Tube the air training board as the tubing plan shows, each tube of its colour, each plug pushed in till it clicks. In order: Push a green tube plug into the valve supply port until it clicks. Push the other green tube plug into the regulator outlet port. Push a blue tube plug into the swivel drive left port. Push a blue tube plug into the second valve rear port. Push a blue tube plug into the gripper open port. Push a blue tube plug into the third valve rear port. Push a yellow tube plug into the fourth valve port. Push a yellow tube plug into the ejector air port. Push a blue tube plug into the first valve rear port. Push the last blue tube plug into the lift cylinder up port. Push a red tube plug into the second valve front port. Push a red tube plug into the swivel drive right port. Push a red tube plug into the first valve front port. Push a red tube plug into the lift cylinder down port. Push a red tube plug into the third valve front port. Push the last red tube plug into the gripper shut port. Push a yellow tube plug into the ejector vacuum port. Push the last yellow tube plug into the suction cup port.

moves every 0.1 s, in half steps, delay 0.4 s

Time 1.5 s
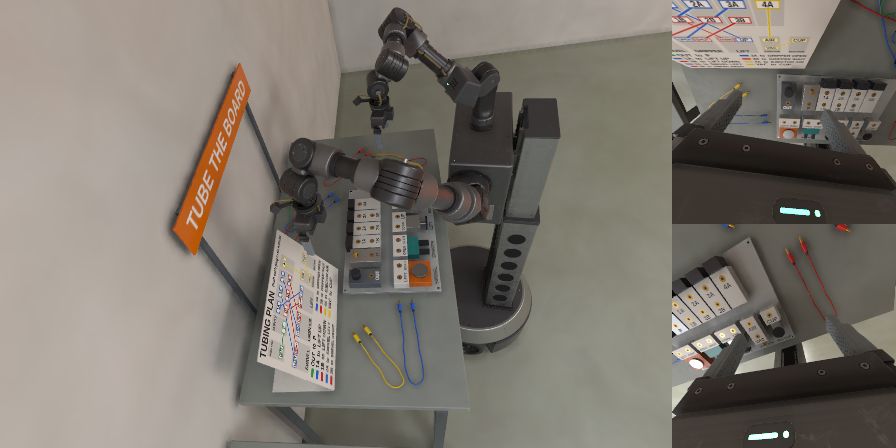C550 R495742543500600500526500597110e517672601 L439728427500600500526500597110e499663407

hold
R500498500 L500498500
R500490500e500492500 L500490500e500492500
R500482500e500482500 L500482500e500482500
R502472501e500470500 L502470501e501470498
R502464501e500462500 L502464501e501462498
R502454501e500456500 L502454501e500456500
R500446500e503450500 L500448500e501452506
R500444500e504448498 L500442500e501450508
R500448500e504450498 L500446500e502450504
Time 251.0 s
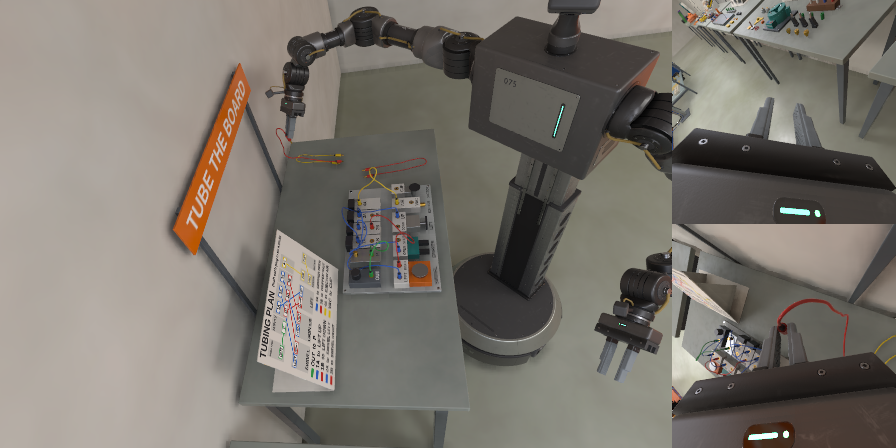C550 R408723540467581451448528581012e491663593 L602750323450545426453558566028e696737402

R483482387499512524500e463498452
R528524393503504512500
R567552411508498503500
R595574437510496497500
R605576457511496496500
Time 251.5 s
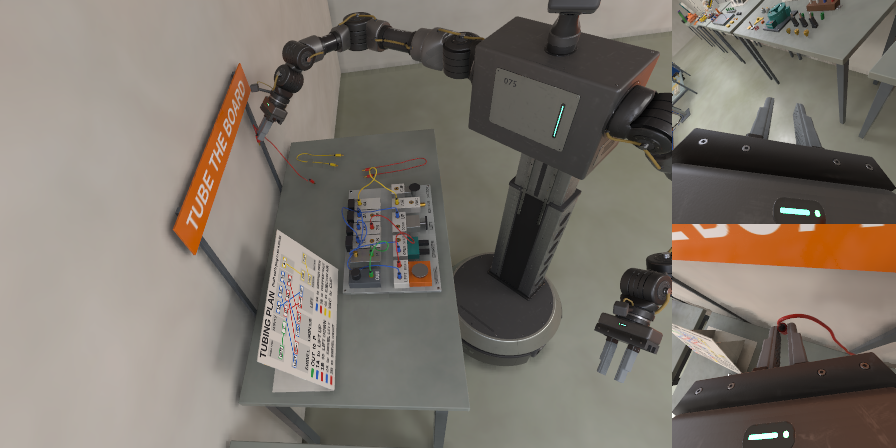C550 R390704515434563460458513590012e482662583 L602750323450545426453559566028e696737402

R611580469511496496500
R615580474510496493500
R616580475509494492500
R618578473509494492500
R615576467506494492500e480514470
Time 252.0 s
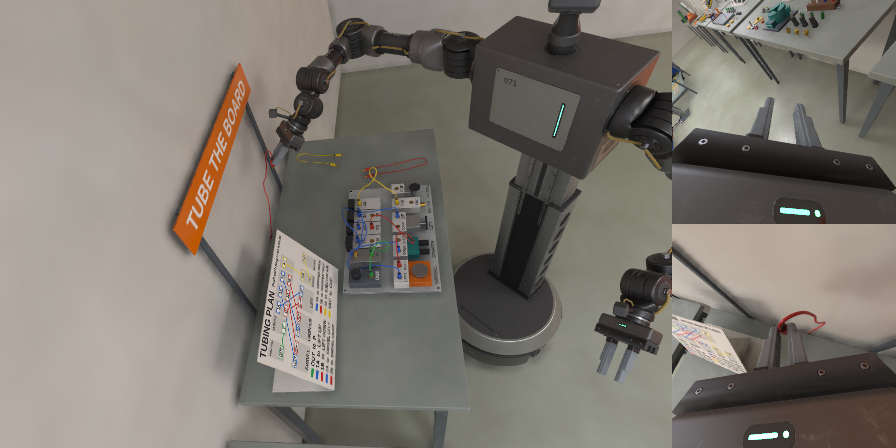C550 R405717498432564463457507590012e480664580 L602750323450545426453558566028e696736402

R611574459503494492500
R608570446500492493500
R606570439499492492500
R605570434497494490500
R605572434497494490500
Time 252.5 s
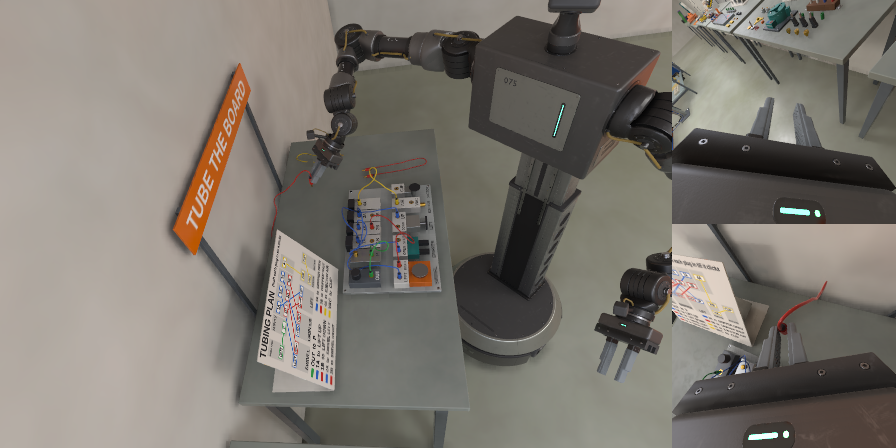C550 R437738490438571465453503588012e476669575 L602750323450545426453558566028e696737402

R603578440499496492500
R594586448500500493500e486570399
R570592460505506496500e491574393
R546596472509510502500e506582402
R521592486512510504500e518582436
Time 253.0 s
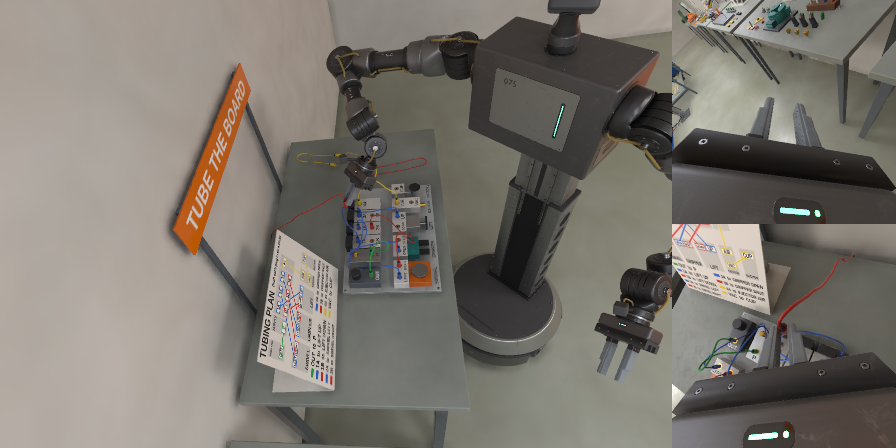C550 R460753476445574461449507586012e470679560 L602750323450545426453559566028e696737402

R505582496509510504500e519556462
R499562502506508502500e505522466
R500542503503504502500e496496465
R500522500e494488475
Re497494490
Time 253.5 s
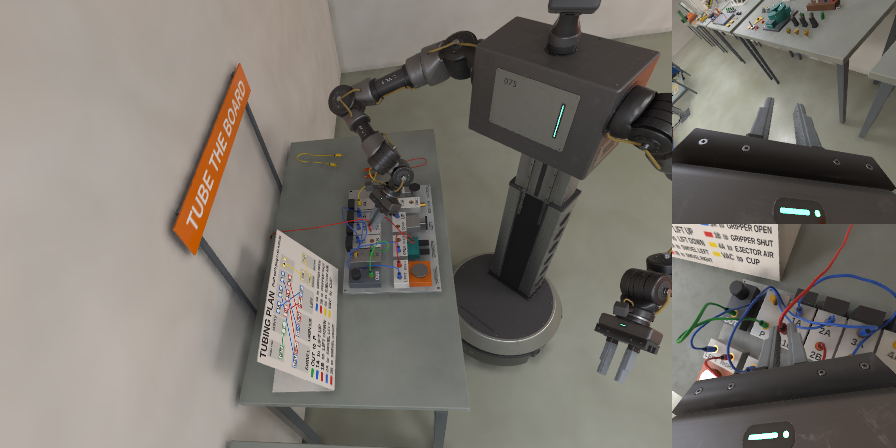C550 R475778466444577469454503589012e470701535 L602750323450545426453558567028e696737402

R498502499
hold
hold
hold
hold
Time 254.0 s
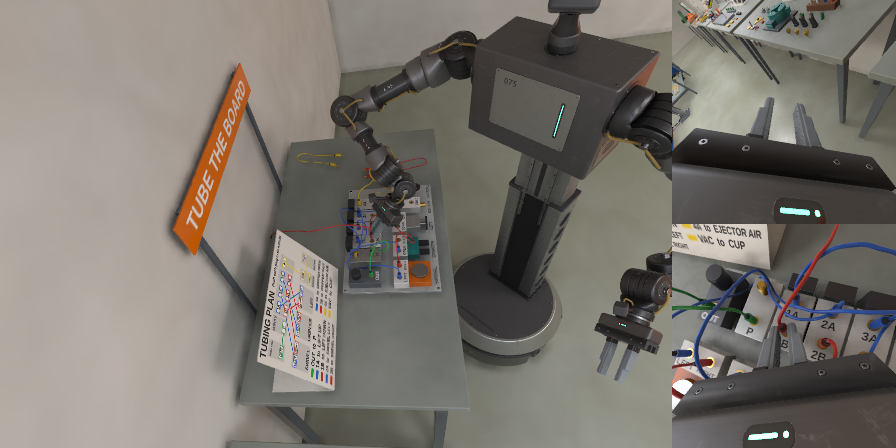C550 R475786466442576472456500590012e469700530 L602750323450545426453558566028e696737402

hold
hold
hold
hold
R502478501499500502500
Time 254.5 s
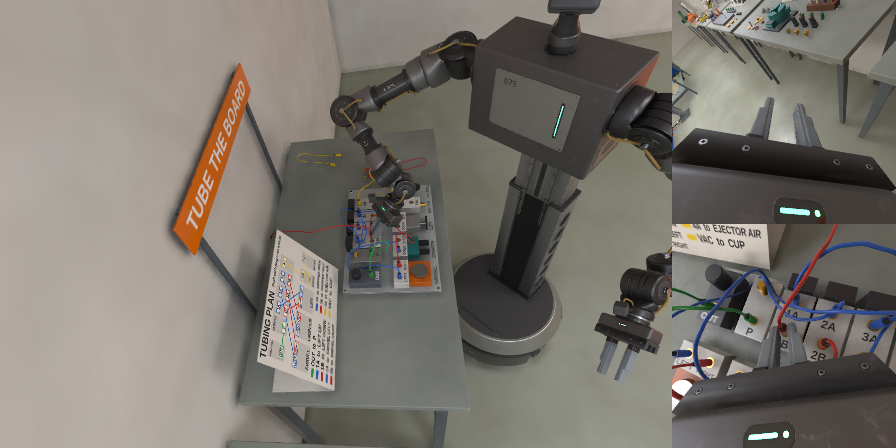C550 R475786466442577472456500590012e469700530 L602750323450545426453558566028e696737402

R502452501496500502500e515522554
R499426504490500507500e512508564
R494412505486500512500e496476545
R482404504482502517500e481448518
R465406504484504518500e478440506
R445414506487508520500e487452520
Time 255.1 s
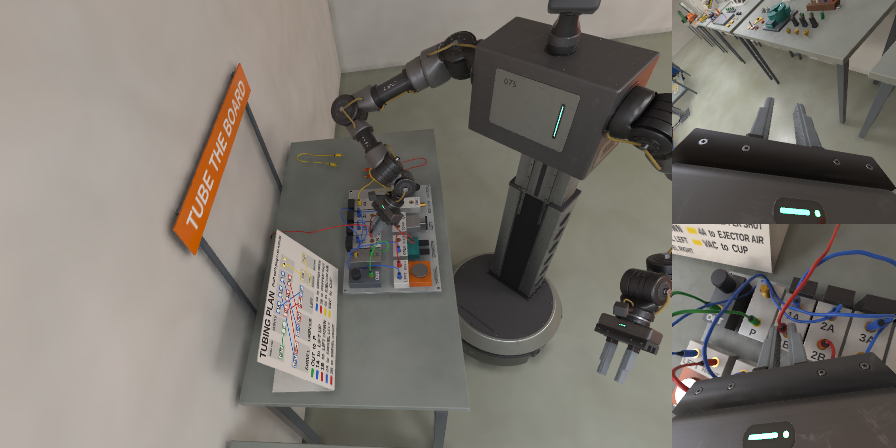C550 R475780466442576471456501590012e471702538 L602750323450545426453558566028e696737402

R434422511492512521500e500472540
R427428517493516522500e505484544
R427428517493516520500e502478537
R422430514492518521500e500474523
R424432508493516520500
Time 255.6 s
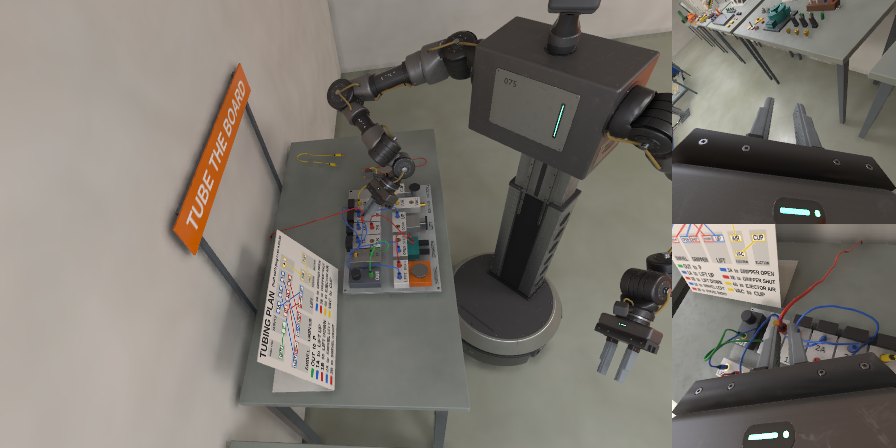C550 R467758468430562464459506591012e468691545 L602750323450545426453558566028e696737402

R429426504490514520500
R438422506488514519500
R459422502486510515500
R478430499489506512500
R494442495491500508500
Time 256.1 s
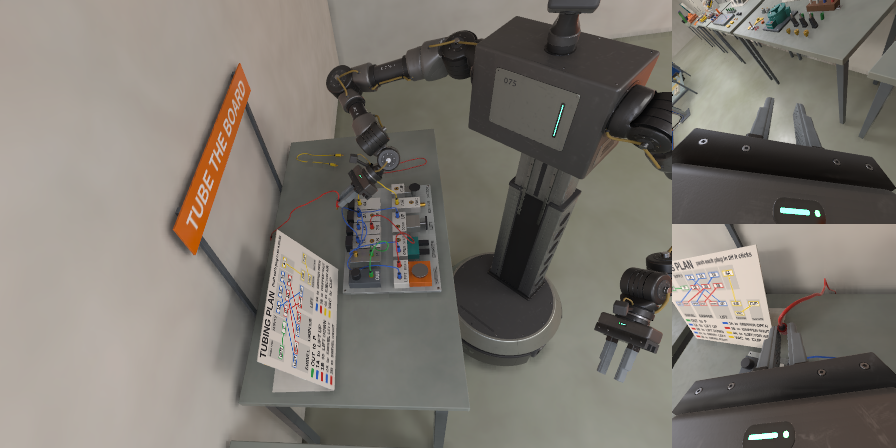C550 R448741472416547472471506596012e468685552 L602750323450545426453558566028e696737402

R500456493494500505500
R503476492
hold
R501500498499498502500
R500500500
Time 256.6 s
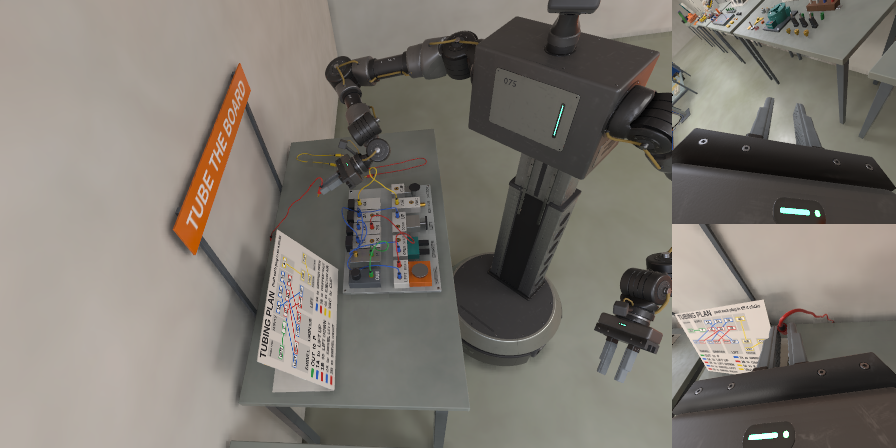C550 R441725472411536473475512596012e469681555 L602750323450545426453559566028e696737402

hold
hold
hold
hold
hold
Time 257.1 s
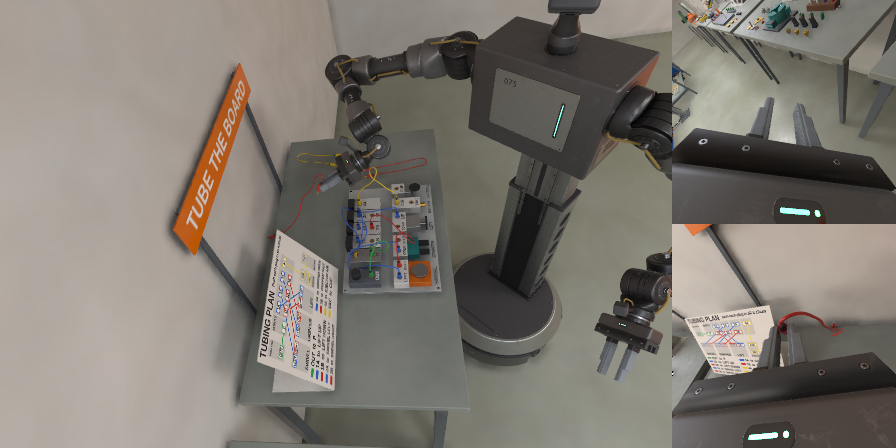C550 R441723471410534472475513596012e468681555 L602750323450545426453559566028e696737402

hold
hold
hold
hold
hold
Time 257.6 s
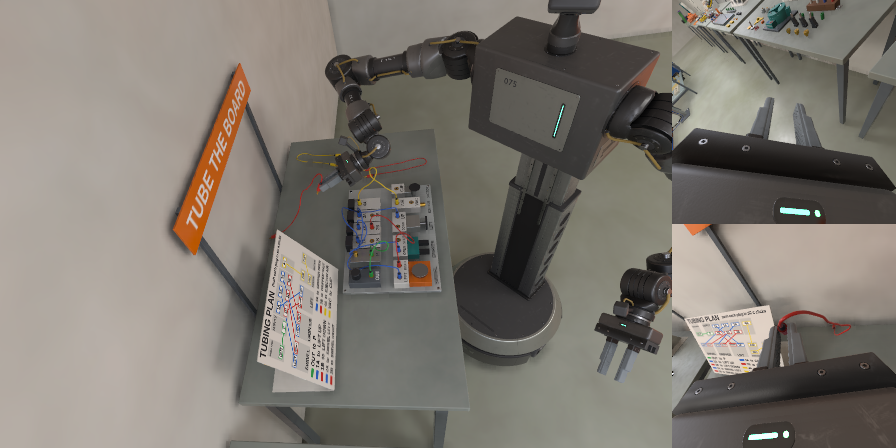C550 R441723471410535472475513596012e468681555 L602750323450545426453558566028e696737402

hold
hold
hold
R500490510
R498478519499502502500
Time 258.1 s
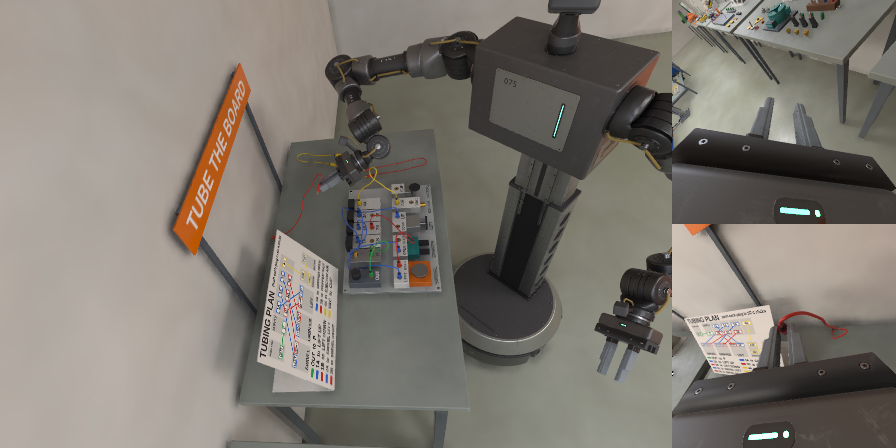C550 R441723471410535472475513596012e468681555 L602750323450545426453558566028e696737402

R499462532498504503500
R497448540497504508500
R497438550496506512500
R496434555495506514500
R499438557496506509500
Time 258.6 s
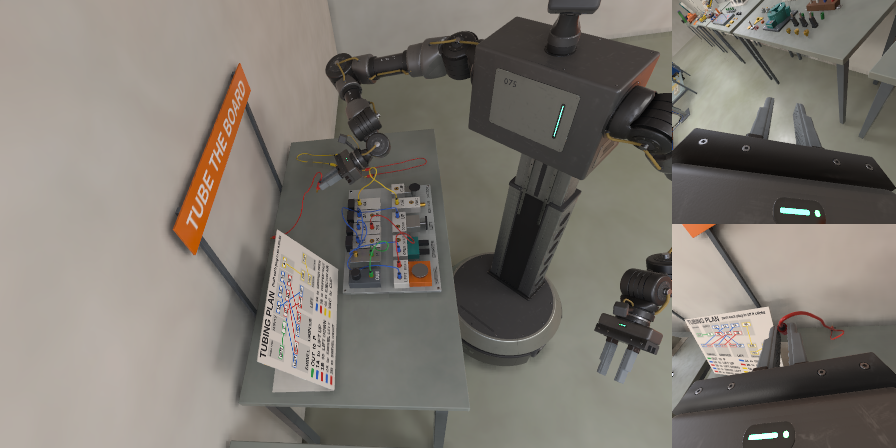C550 R441720473410534472476513596012e470680559 L602750323450545426453558566028e696737402

R501444556
R510470537
R518500513501498498500
R522520494e491502486
R521528486502498497500e483486472
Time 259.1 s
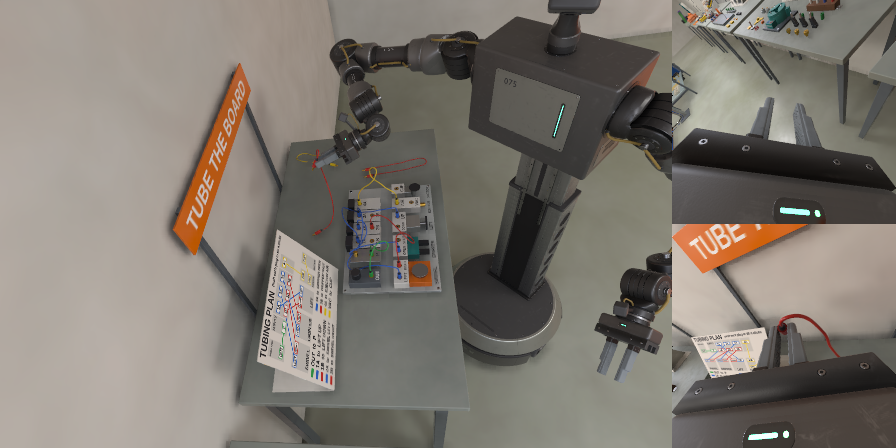C550 R441706486407526475479514597012e476673574 L602750323450545426453558566028e696737402

R521526486502496497500e476464465
R522526484502496494500e472444454
R516520492502496494500e476424449
R508516499504498495500e479422452
R504514501504498495500e486432459
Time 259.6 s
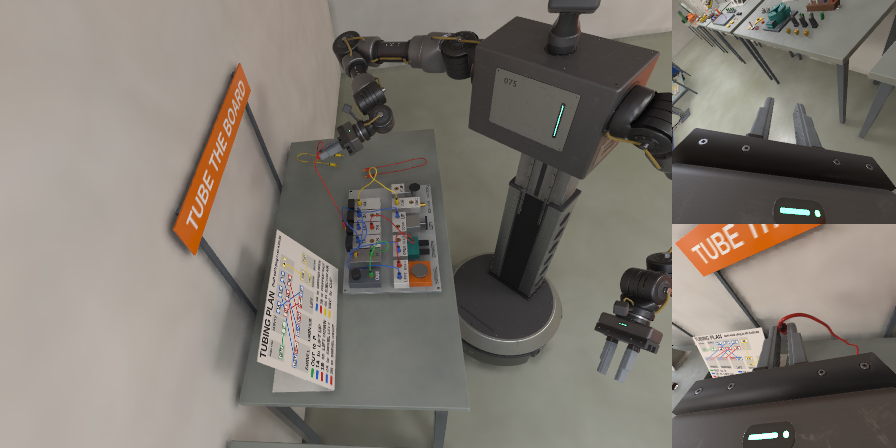C550 R445707488407528474477514596012e474669571 L602750323450545426453559566028e696737402

R508518499504498495500e487450458
R510518497e487468460
R510516497502498497500e492486474
R509518494504498495500
R520532487506492489500e496512489
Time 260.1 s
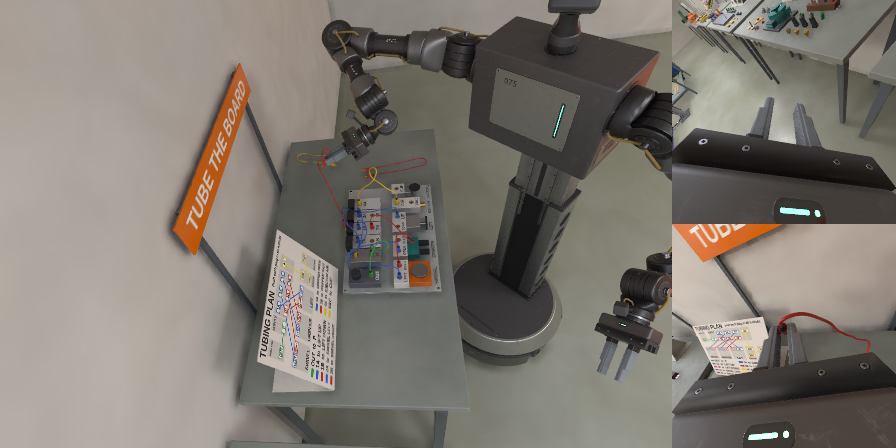C550 R448711486409532472475513596012e469653560 L602750323450545426453558566028e696737402

R533554480509488484500e494534488
R540568473510484483500e491548486
R543576470510484483500e492560481
R549584462512484481500e490570473
R557596458513484480500e491584466
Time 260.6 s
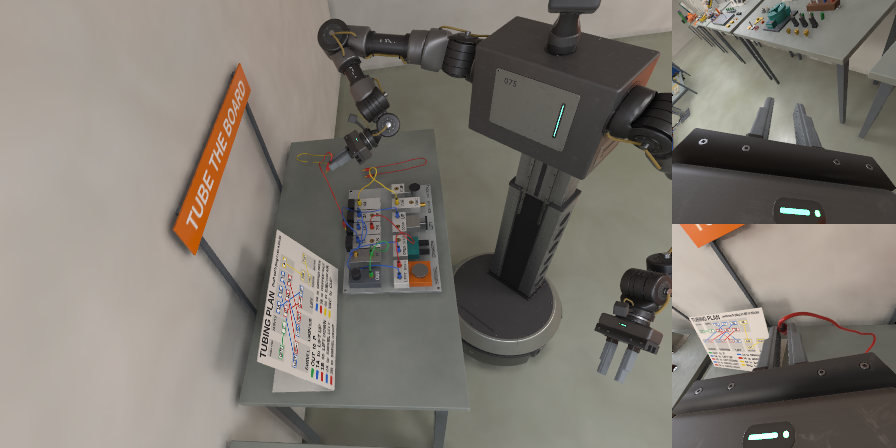C550 R451716484411536470473512596012e467652556 L602750323450545426453558566028e696737402

R560610457514484478500e500594467
R556618462515484476500e502590467
R552622464515486476500e504578458
R548620463514488478500e510582463
R534604471513492482500e523596492
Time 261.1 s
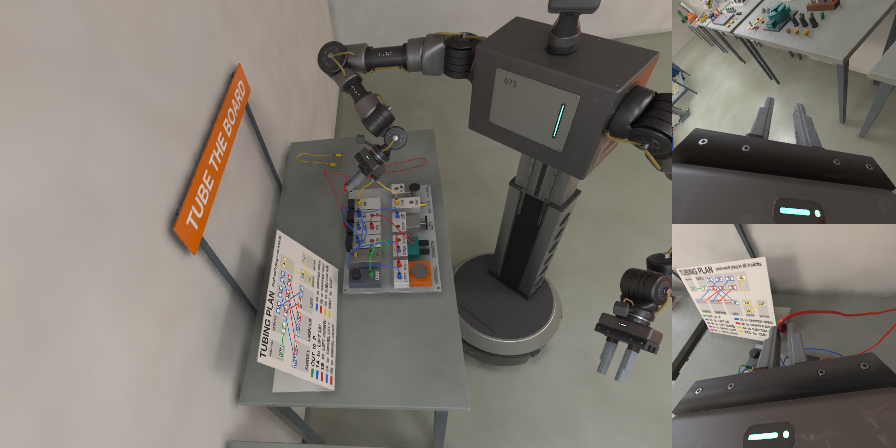C550 R463738475424554464461507592012e465673547 L602750323450545426453558566028e696737402

R520580483510496487500e540606527
R509558492506500492500e554608548
R501552496506502495500e566606552
R496560499508502496500e567596541
R494564501508504496500e553572523
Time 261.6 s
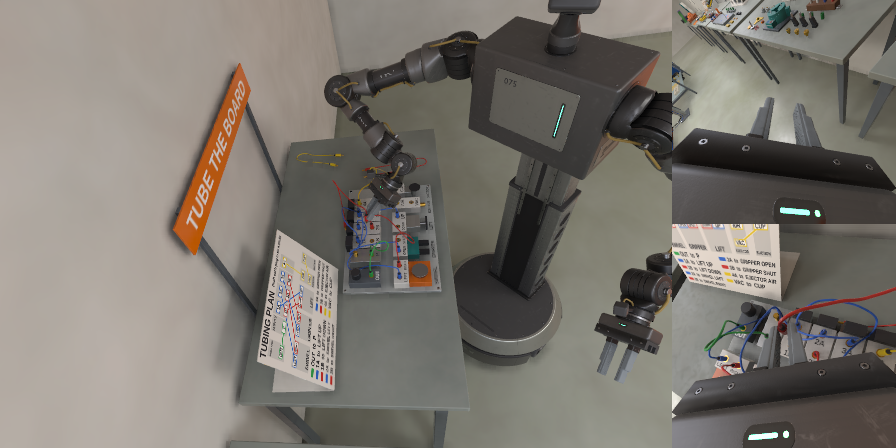C550 R475767467438571466454503589012e470696544 L602750323450545426453558567028e696737402

R494554498e527538500
R495538496e507514490
R500522497501500498500e502506494
Re500502497
R499500502500500500500
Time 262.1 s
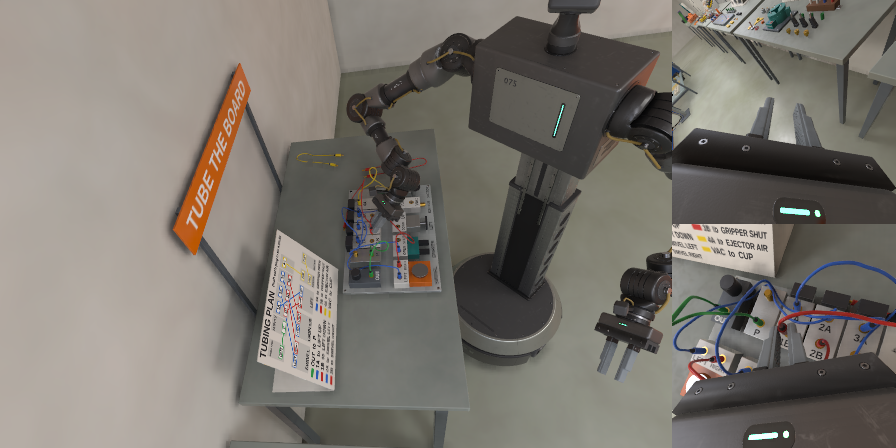C550 R476781466442576471456501590012e482716552 L602750323450545426453558566028e696737402

hold
hold
hold
hold
hold
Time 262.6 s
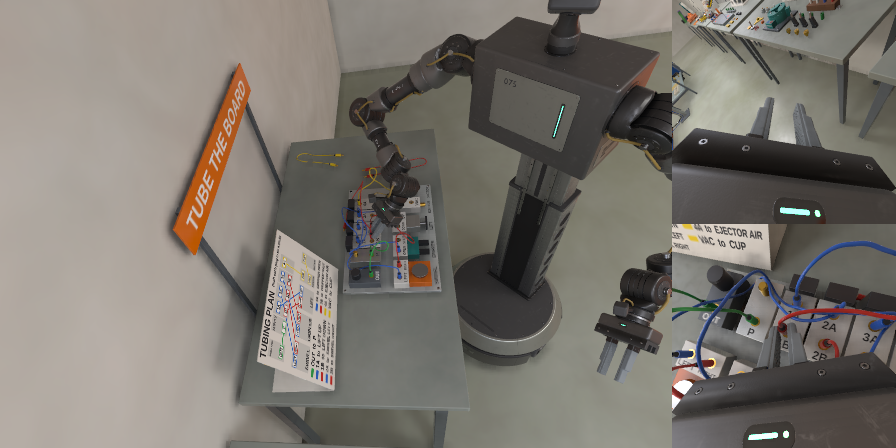C550 R475786466442576472456500590012e483717550 L602750323450545426453558566028e696737402

hold
hold
hold
hold
hold
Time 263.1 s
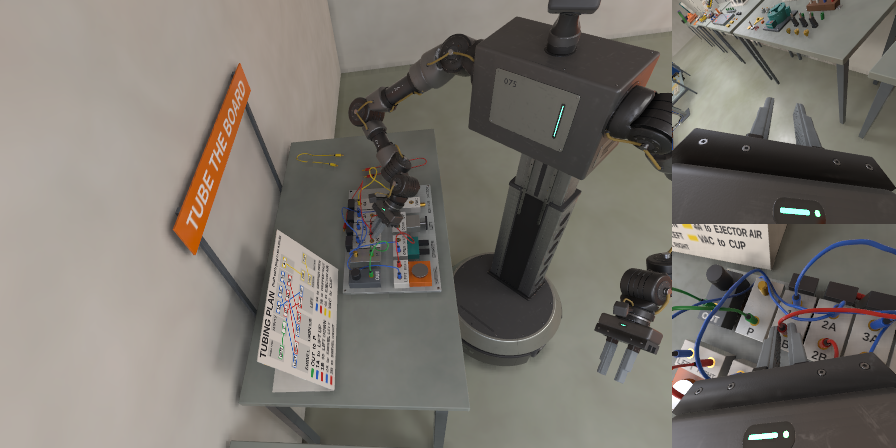C550 R475786466442576472456500590012e483717550 L602750323450545426453558566028e696737402

hold
hold
hold
hold
hold
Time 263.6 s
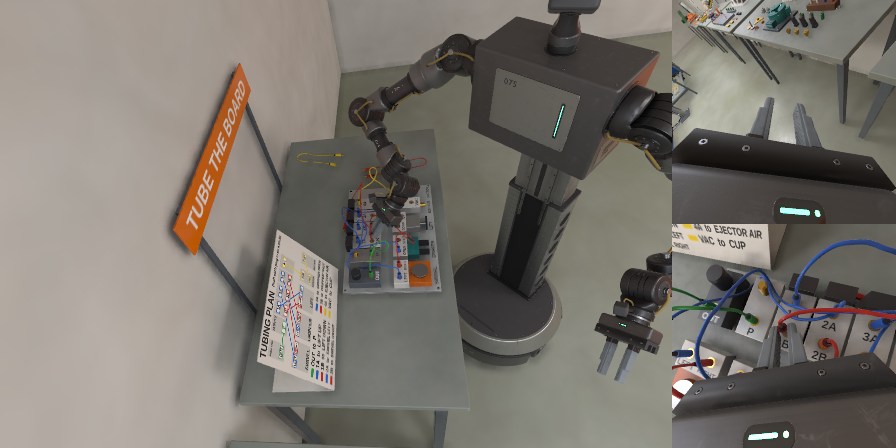C550 R475786466442576472456500590012e483717550 L602750323450545426453558566028e696737402

hold
hold
hold
hold
hold
